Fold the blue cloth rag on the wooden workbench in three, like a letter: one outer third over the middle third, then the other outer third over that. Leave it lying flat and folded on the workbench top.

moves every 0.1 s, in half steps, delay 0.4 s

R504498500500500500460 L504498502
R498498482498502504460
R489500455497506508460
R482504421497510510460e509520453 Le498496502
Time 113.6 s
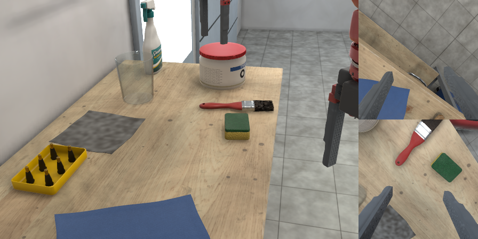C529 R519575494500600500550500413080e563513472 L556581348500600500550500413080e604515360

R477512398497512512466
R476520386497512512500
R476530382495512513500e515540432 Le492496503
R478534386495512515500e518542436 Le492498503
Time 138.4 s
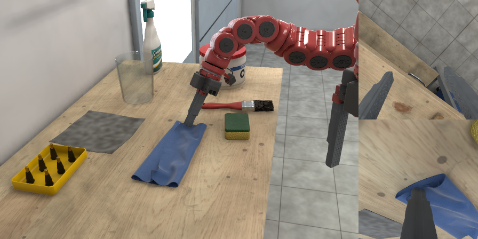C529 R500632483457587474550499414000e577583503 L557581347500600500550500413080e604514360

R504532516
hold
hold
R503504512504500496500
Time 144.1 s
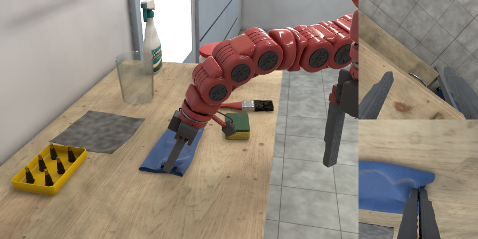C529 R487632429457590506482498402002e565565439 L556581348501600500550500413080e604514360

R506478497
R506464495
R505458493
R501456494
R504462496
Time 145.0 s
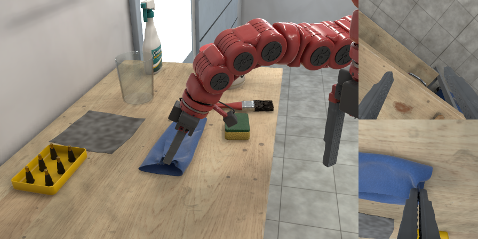C529 R488625428457590506482498402002e565563439 L556581348501600500550500413080e604514360

hold
R508510503
R512522503
R516534502
R516534502
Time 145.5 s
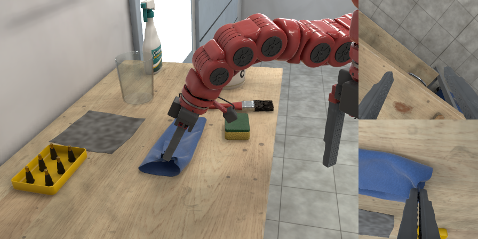C529 R488623428458590506482498402002e565562439 L556581348501600500550500413080e604514360

R514532503
R510524503500500500514
R504512500
R502502496500500500524
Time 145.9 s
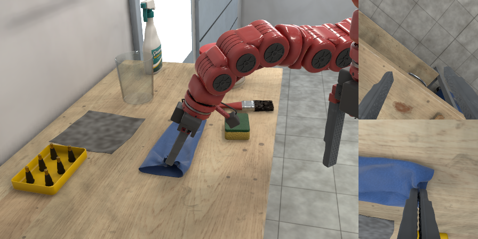C529 R490628428458590506482498402002e567566440 L556581348501600500550500413080e604514360

R499498490
R501494488500500500508
R503488490
R509482493
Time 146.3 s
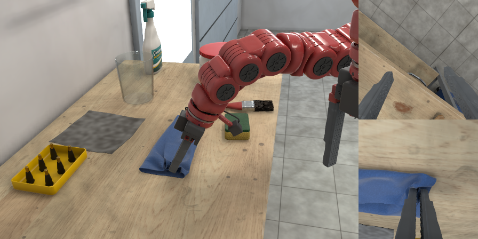C529 R490632428458590506482498402020e567569440 L556581348501600500550500413080e604514360

R510476497
R510474499
R506476499
hold
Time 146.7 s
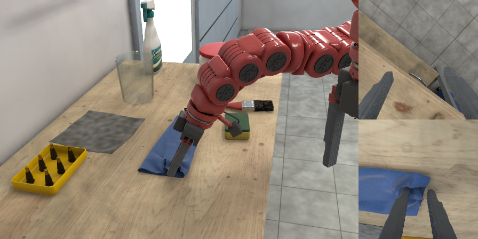C529 R490630426458590506482498402028e567567438 L556581348501600500550500413080e604514360

R504494502500500500500
R502498502
hold
hold
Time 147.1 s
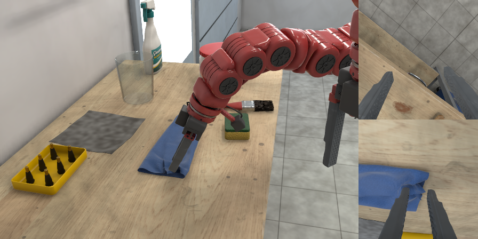C529 R492627426458590506482498402028e568567439 L556581348501600500550500413080e604514360

hold
R500496500
hold
R500496500
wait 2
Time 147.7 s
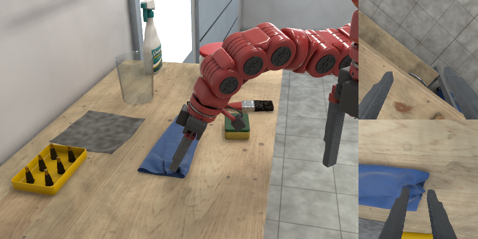C529 R492627426458590506482498402028e568567439 L556581348501600500550500413080e604514360

R496502500497502492500
R493504495497500486500
R493512493
R495518492499498492500
R496522500
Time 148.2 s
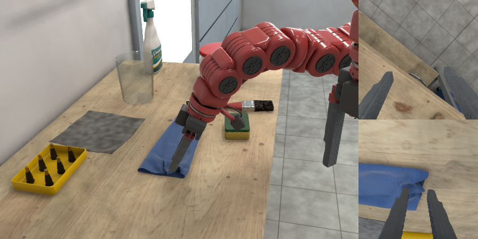C529 R491627426458590506482498402028e567566438 L556581348501600500550500413080e604514360

R498518504500500500500
R500510502
hold
hold
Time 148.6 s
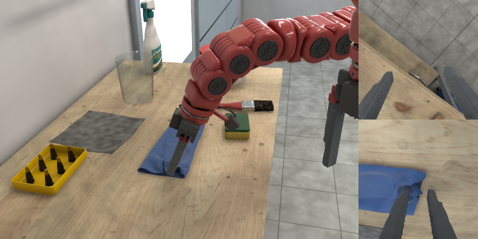C529 R489631425464593505482498402028e561556435 L556581348500600500550500413080e604515360

L504498502
hold
hold
hold
